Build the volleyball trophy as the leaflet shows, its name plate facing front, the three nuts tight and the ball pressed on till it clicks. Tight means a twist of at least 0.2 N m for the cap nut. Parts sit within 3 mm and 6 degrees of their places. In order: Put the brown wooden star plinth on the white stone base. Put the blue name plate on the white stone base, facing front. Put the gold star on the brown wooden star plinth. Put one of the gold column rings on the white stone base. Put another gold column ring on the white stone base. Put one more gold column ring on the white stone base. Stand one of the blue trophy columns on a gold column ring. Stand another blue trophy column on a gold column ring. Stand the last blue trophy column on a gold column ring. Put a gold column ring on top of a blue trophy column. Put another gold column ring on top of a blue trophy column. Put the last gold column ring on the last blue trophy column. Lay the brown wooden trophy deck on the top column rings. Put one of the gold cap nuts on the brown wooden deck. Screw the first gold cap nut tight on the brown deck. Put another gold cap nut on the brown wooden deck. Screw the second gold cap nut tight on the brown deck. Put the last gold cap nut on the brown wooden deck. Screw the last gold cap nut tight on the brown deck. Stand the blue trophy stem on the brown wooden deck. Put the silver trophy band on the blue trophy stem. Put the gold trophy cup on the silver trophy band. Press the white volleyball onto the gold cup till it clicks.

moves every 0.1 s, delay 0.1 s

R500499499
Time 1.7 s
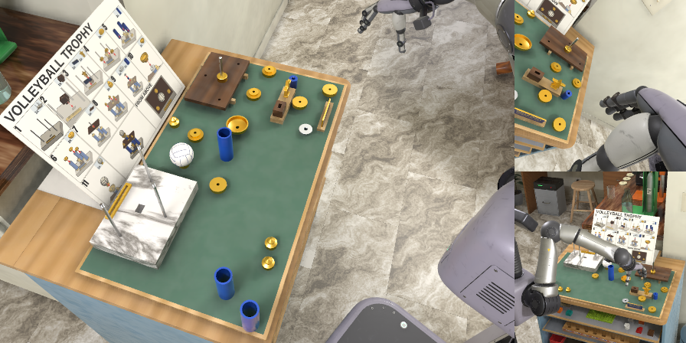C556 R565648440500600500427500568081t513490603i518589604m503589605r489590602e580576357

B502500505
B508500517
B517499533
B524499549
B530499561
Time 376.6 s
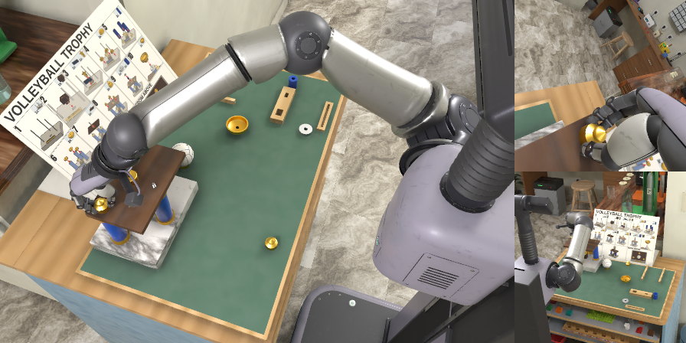C556 R427671353500600500400500492016t509523604i520551605m503554605r492536547e516604382

R500498501500506500500
R501498501501506500500t509534483m501482491
R501498501501507500500
R500498500500507500500
R501498500500506500500t510534484i496484493
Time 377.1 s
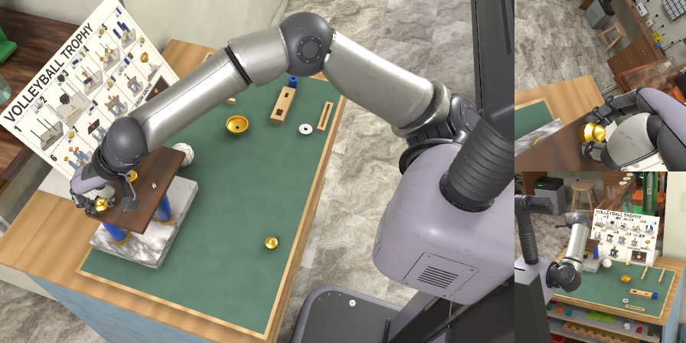C556 R427671353500600500400500501017t509523604i521551605m507555605r492537547e517602379

R501498500500506500500
R501498500500506500500
R501498500500506500500t512535484
R501498500500506500500
R500498500501506500500
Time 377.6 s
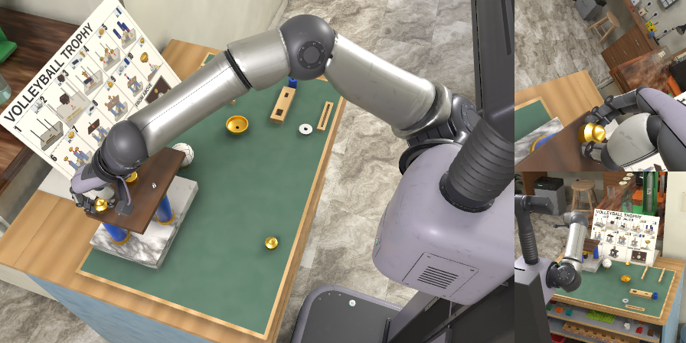C556 R427671353500600500400500509017t509523604i522550605m508555605r492537547e517601376

R500498500500506500500
R501498499500506500500t512535483i495484493
R501498499500506500500
R501498499500507500500e500500495
R501498500500507500500
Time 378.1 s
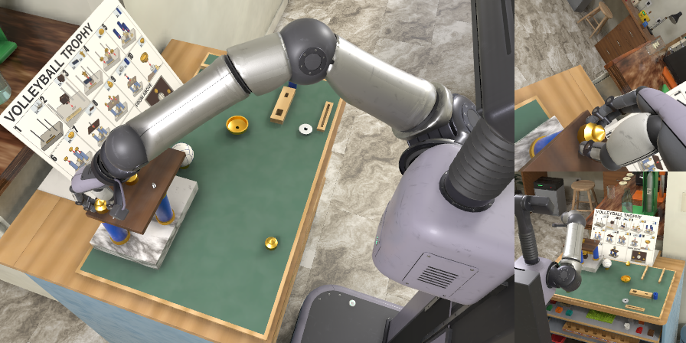C556 R427671353500600500402499518017t511523604i521551605m507554605r492537547e517601373

R501498499500506500500
R501498499500506500500
R501498499500506500500
R502498499500506500500
R502498499500506500500t511536482
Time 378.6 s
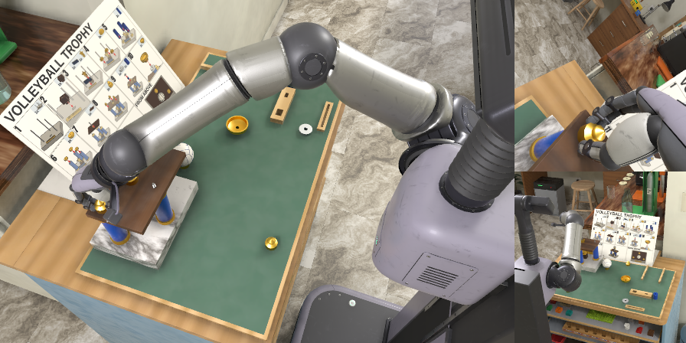C556 R427671353499600500404499526017t512523604i520551605m507554605r492537547e516601371

R502498499500505500500
R502498499500504500500
R502498499500503500500
R502498499501503500500
hold
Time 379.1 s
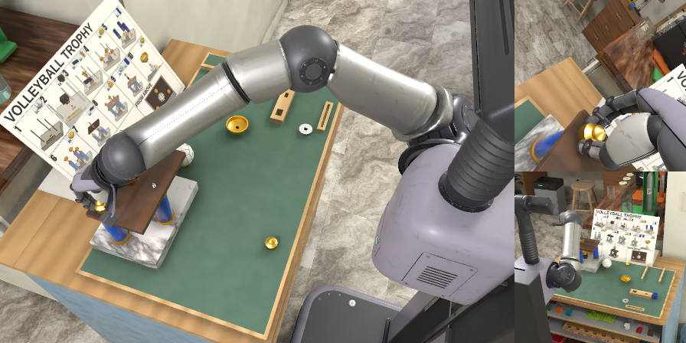C556 R427671353499600500405499532017t513523604i520551605m507554605r492537547e517600369

R502498499500503500500
hold
R502498500500503500500
hold
R502498499500503500500
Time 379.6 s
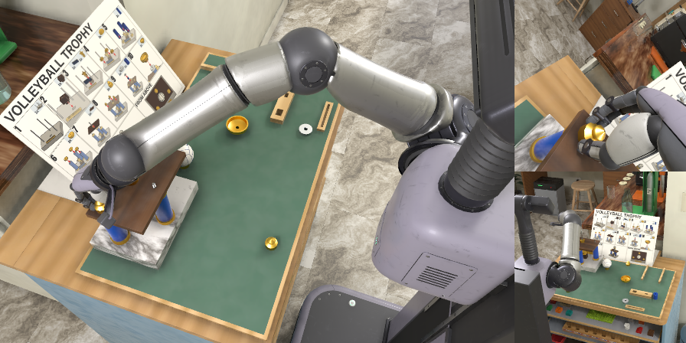C556 R427671353499600500406499534017t513523604i520551605m507554605r492537547e517600368

hold
R501498499500503500500
hold
R502498499500503500500
hold
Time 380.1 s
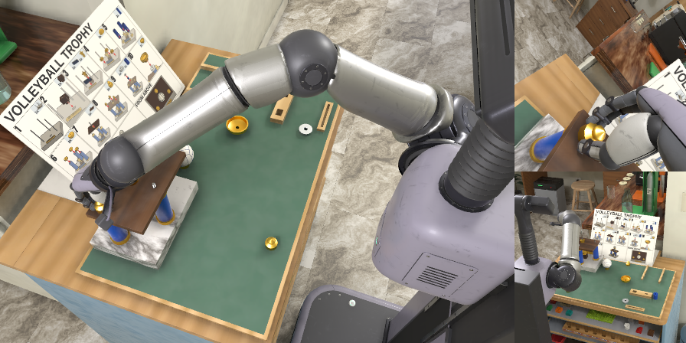C556 R427671353499600500407499537017t513523604i520551605m507554605r492537547e516601367

R502498500500503500500
hold
R502498499500503500500
R502498499500504500500
R502498499500505500500
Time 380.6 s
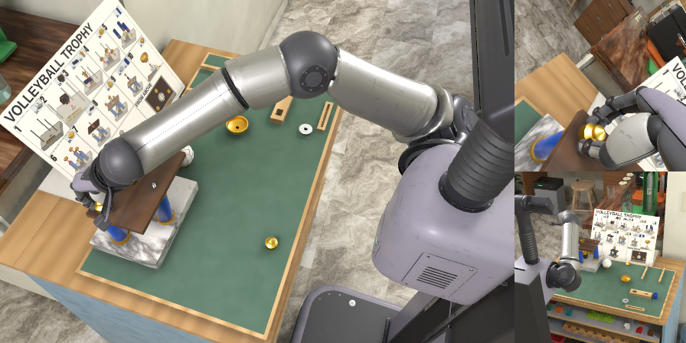C556 R427671353499600500408499539017t514523604i520551605m507554605r492537547e516601367

R502498499500506500500
R502498499500507500500t510535482m497481490
R502498499500507500500
R502498499500506500500e497504499
R502498499500505500500
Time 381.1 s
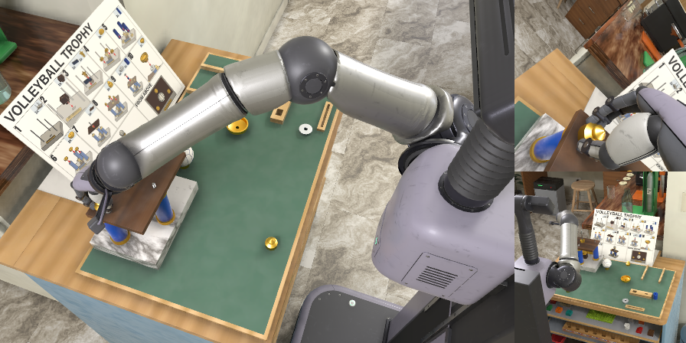C556 R427671353499600500412499547017t514523604i520551605m508554605r492537547e516601364

R502498499500504500500
hold
R502498499500503500500
R502498499500503500500e498503502
R502498499500503500500
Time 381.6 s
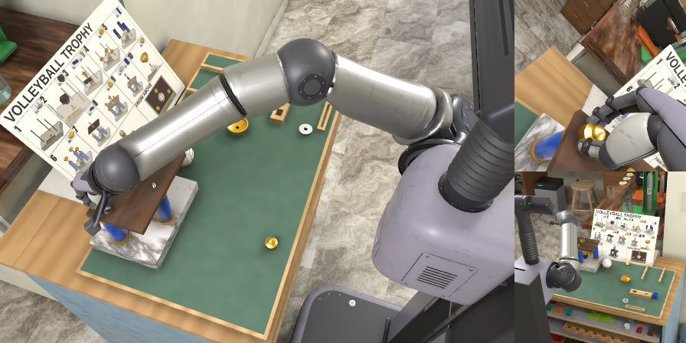C556 R427671353499600500414499551017t515523604i520551605m508554605r492537547e516602364

R501498499500503500500
hold
R501498499500503500500
hold
R502498499500503500500
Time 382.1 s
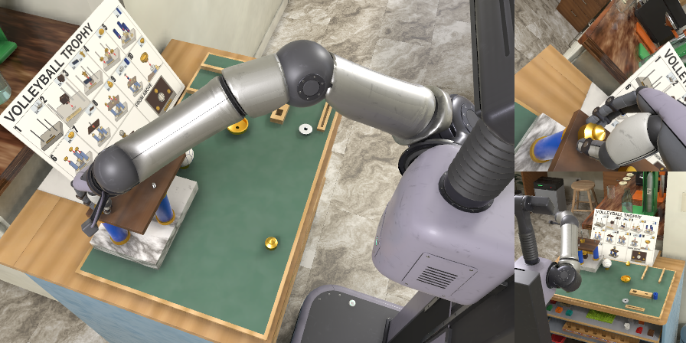C556 R427671353499600500415499553017t514523604i520551605m508554605r492537547e515603365

R502498499500503500500
R502498499500504500500
R502498500500505500500e498503500
R502498500500506500500
R502498499500507500500e497505501
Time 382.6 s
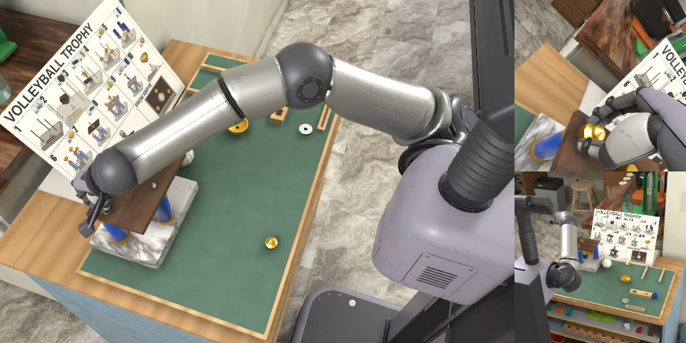C556 R427671353499600500418499558017t515523604i520551605m508554605r492537547e515604364

R502498499500507500500
R502498499500506500500
hold
hold
R502498499500502500500
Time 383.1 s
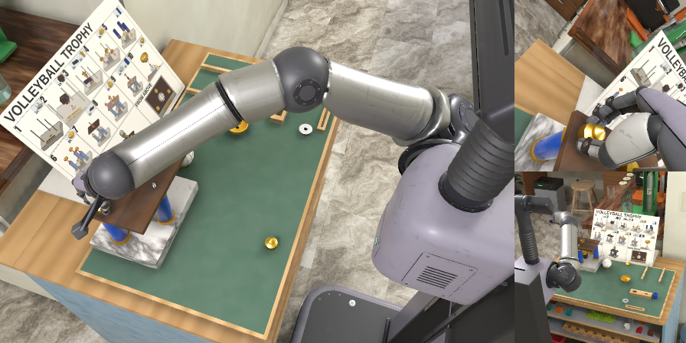C556 R427671353499600500422499563017t515523604i520551605m508554605r492537547e514605364

hold
Rt508534483i497484493m497480490
hold
Rm499481490
Rt507533483i496483492m505490495
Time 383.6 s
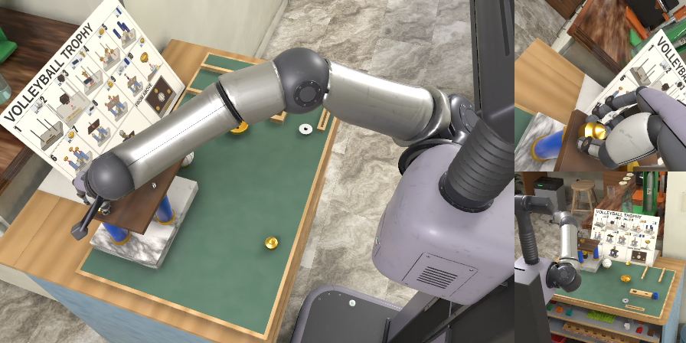C556 R427671353499600500423499564014t516525604i522552605m499550604r492537547e514605364

R500498500
Ri495482492m504488494
R500499499500500500500t504532484m502485493
hold
hold
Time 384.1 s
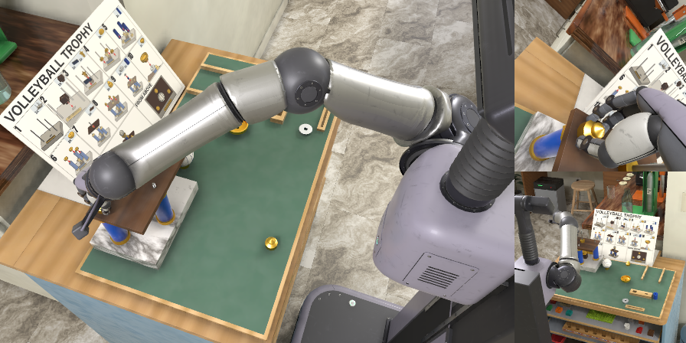C556 R427671353500600501423499563015t517525604i521554605m502552605r492537547e514605363

hold
R500499499500500500500
Rt503532485i496480492
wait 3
Rt501517494i497490496m501492496
Rt500500499i499500500m500499500
Rt500499500i500502500m500502500
Rt500498500i500503500m500503500
Rt501497500i500504500m500504500
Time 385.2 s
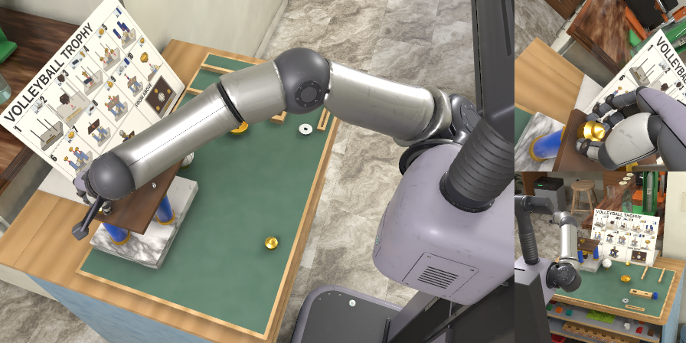C556 R427671353500600501423499563020t516522604i522555605m502554605r492537547e514605363

Rt500493500i500507500m500508500r500499502
R501500500t498491500i499508500m501512500r500499504
Rt497494500i498506500m502507500r500499504
Rm502503500r500499505
Rm502499500r500499504
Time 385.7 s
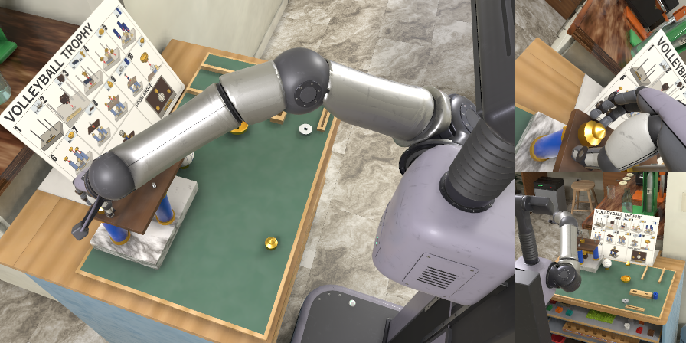C556 R427671353500600501423499563038t514514604i521564605m504565605r492535551e514605363

Rr500499504
Rt499500500m501500500
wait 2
R500498499500498500500
R500498499500495500500
R500498499500489500500
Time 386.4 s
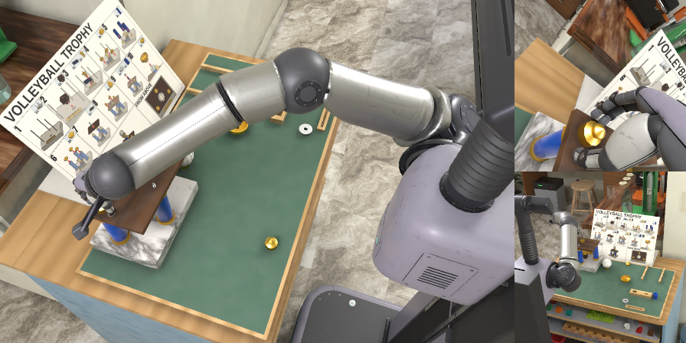C556 R427671353500600501421499562038t513514604i520564605m505565605r492534555e514605364

R501499499500485500500
R501499500500481500500
R501499500500479500500
R500499500500478500500
R500499499500478500500
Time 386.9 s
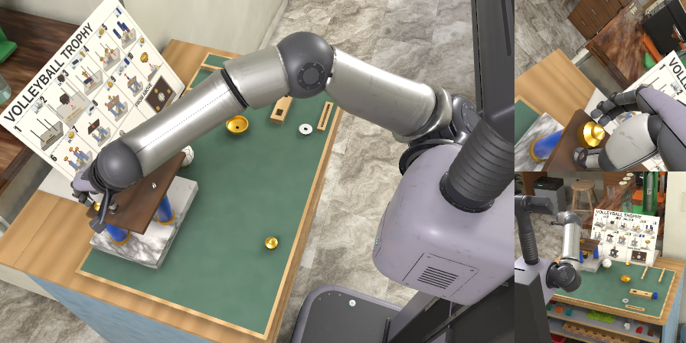C556 R427671353500600501408499538038t513514604i520564605m505565605r492534555e516602370

R500499499500478500500
R500499500500478500500
R500499500500478500500
R501499500499478500500
R501500499499478500500
